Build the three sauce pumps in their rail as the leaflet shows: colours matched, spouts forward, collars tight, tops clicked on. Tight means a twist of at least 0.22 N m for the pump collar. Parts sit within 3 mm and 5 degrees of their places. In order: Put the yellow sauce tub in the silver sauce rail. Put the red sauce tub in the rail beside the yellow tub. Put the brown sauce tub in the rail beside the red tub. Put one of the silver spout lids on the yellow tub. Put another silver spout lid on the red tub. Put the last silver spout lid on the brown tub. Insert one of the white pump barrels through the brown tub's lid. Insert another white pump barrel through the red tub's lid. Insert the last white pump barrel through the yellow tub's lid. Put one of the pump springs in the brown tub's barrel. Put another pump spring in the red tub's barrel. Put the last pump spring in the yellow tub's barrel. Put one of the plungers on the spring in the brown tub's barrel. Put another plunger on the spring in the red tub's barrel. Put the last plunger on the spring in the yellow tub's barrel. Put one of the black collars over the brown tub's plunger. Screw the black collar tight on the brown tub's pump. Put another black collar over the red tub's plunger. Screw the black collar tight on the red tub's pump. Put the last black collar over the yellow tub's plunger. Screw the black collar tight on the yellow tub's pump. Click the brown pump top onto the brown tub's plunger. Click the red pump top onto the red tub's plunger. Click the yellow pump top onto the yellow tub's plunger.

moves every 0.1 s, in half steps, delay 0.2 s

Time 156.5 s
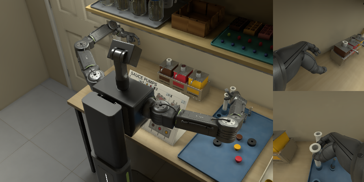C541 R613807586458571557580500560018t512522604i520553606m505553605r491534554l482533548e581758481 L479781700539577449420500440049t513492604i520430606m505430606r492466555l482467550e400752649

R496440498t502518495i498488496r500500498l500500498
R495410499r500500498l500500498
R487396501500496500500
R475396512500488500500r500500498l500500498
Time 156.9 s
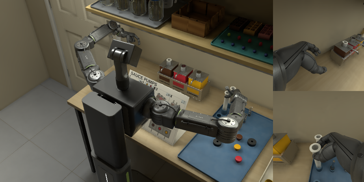C541 R613801586458571557580500560018t512522604i521552606m505553605r491534552l482534546e581757480 L479781700539577449420500440049t513492604i520430606m505430606r492466555l482467550e400752649

R457406525500478500500
R442414539500472500500t504519494i497489496r500501498l500501498
R430420546500466500500e514472540
R425424551500464500500
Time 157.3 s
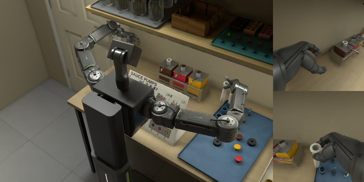C541 R608785588454571553576500566018t512522604i521552606m505553605r491534549l482534544e581755480 L479781700539577449420500440049t513492604i520430606m505430606r492466555l482467550e400752649

R425428553500464500500r500501499
R423434554500464500500
R421442560503468501500
R416452566501470502500e513472569
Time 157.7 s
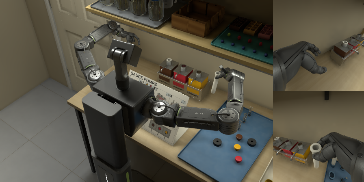C541 R596772597444571543561500579018t513522604i520552606m505553605r492535548l482535543e583750487 L479781700539577449420500440049t513492604i520430606m505430606r492466555l482467550e400752649

R415460568501474502500e510470573
R416464570500474500500
R417466572502476499500
R420468577502478499500
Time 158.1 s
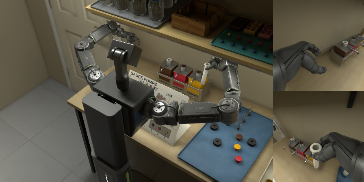C541 R582764608437571533546500589018t513522604i520552606m505553605r492535548l482535543e585746498 L479781700539577449420500440049t513492604i520430606m505430606r492466555l482467550e400752649

R429476585502484499500
R443486596501488497500e490476606
R452494604501492495500
R457498609501494495500
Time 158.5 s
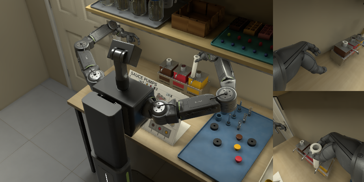C541 R569760622434571525535500594018t513522604i520552606m505553605r492535548l482535543e586742512 L479781700539577449420500440049t513492604i520430606m505430606r492466555l482467550e400752648

R459500605501498495500
R465500595t502518495r500501499
R473498576501500497500
R481500558
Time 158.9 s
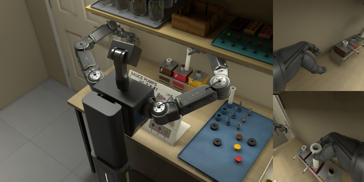C541 R562759640436573522531499595018t513522604i520552606m505553605r492535548l482535543e583739531 L479781700539577449420500440049t513492604i520430606m505430606r492466555l482467550e400752648

R489502537
R496502516502502499500
hold
hold
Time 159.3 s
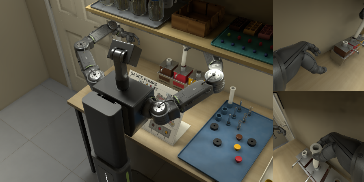C541 R559760650436574521531499595018t513522604i520552606m505552605r492536547l482535543e578739543 L479781700539577449420500440049t513492604i520430606m505430606r492466555l482467550e400752648

hold
hold
hold
hold
R501498495
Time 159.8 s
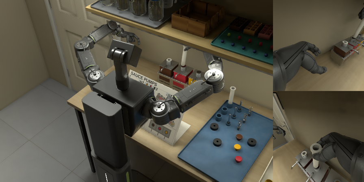C541 R559760650436574522531498595018t513522605i520552606m505552605r492536547l482535543e578739543 L479781700539576449420500440049t513492604i520430606m505430606r492466555l482467550e400752648

hold
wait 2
R503502498
R504504500
R506506499
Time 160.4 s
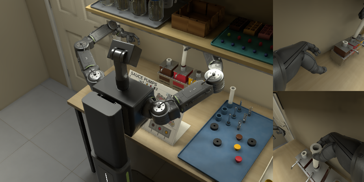C541 R559760650436574522531498595018t513522605i520552606m505552605r492536547l482535543e578739543 L479781700539576449420500440049t513492604i520430606m505430606r492466555l482467550e400752648

R506506499
hold
hold
hold
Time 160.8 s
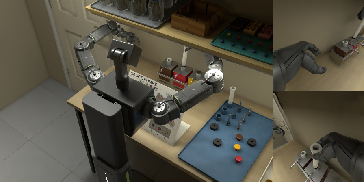C541 R560761651436574522531498595018t513522605i520552606m505552605r492536547l482535543e578740543 L479781700539576449420500440049t513492604i520430606m505430606r492466555l482467550e400752648

R500500496t501519495i499490497
hold
hold
hold
R500498496
